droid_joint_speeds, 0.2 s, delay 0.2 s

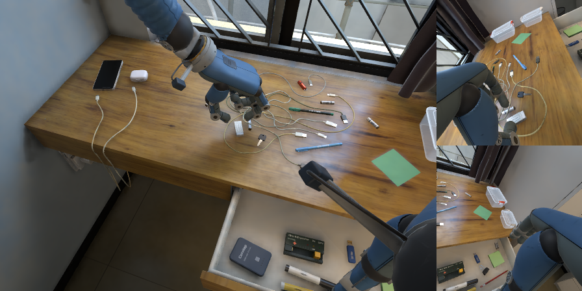R joints 138 -9 26 104 84 24 -70, 702 -11 335, 0 0 -100, 100 0 0, 154, tips 26 -17 196, 37 167 199, 7 168 200, -22 168 194. L joints 120 30 -5 91 -93 18 45, 715 485 157, 0 0 -100, -93 36 0, 21, tips 29 -42 177, 31 -108 179, 11 -70 120, -18 -65 107. Torso joints 287. Camera 430 2 780, 25 54 -80, 89 -45 -3

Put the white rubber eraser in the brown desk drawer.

[0.00, 0.00, 0.00, 0.00, 0.00, 0.00, 0.00, 0.00, 0.000, 0.000, 0.000, 0.000, 0.000, 0.000, 0.000, 0.000, 0.000, 0.000, 0.000, 0.000, -0.14, 0.01, 0.07, -0.06, 0.23, 0.00, -0.24, 0.86, 0.003, -0.023, -0.037, -0.001, -0.007, 0.003, 0.000, 0.000, 0.009, -0.005, 0.000, 0.005, 0.000]
